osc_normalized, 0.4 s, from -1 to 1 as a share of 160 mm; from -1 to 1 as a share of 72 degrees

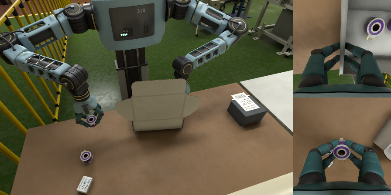R 390 -260 135, 1 0 -100, -14 99 0, 12, tips 20 -14 129, 19 14 129, -19 20 131, -19 -22 131. L 351 154 61, 8 -1 -100, -16 -99 -1, 3, tips 19 10 129, 19 -9 129, -19 -10 129, -19 9 129. Base. Camera 882 -137 696, -69 16 -70, 26 96 -3

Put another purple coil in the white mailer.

[0.000, 0.000, 0.000, 0.000, 0.000, 0.000, 1.00, 0.000, 0.000, 0.000, 0.000, 0.000, 0.000, 0.000, 0.000, 0.000, 0.000, 0.000, 0.000, 0.119, -0.169, -0.004, 0.003, -0.002, 0.090, 1.00, -0.002, -0.007, -0.007, 0.000, 0.007, -0.013, 0.000, 0.002, -0.014, 0.000, -0.006, -0.012, 0.000, 0.000, 0.000]
